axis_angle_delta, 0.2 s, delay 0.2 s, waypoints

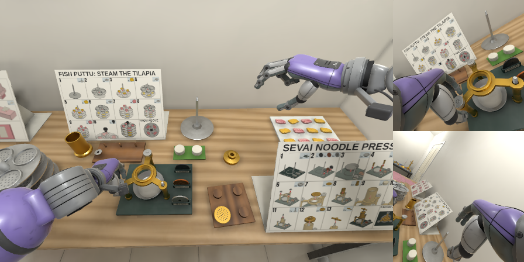R 448 -183 363, 32 38 -86, 56 66 50, 60, tips 15 10 124, 24 85 125, 7 85 125, -10 40 66. L 333 230 121, 0 -1 -100, -98 -21 0, 37, tips 15 -20 124, 24 -73 125, 6 -72 125, -10 -40 66. Base. Head 0 48. Camera 97 0 621, 67 0 -74, 0 -100 0

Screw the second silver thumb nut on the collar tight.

right position: 0.1 0.0 0.0; gripper: 5.9; index: 0.0 0.0 0.0; ring: 0.0 0.0 -0.1
left position: 0.1 0.0 0.1; rotation: 0.05 0.00 1.00 10.5; gripper: 2.1; thumb: 0.0 -0.7 0.0; index: 0.0 0.8 0.0; middle: 0.0 0.5 -0.1; ring: 0.0 0.0 0.0
base: 0.0 0.0 0.0
head: 0.0 -0.8
